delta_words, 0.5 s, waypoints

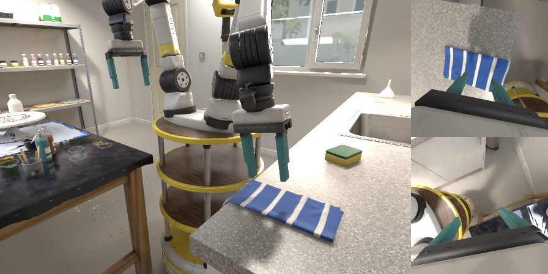R -261 98 866, 12 98 -13, -73 0 -68, 108. L 133 248 470, 16 98 -12, -78 20 60, 62. Camera 1224, 0 33 94, 100 1 0

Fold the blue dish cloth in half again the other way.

R right 1 near 1 tipaway 0 close 1 L left 60 up 5 away 47 tipnear 20 tipright 26 close 6
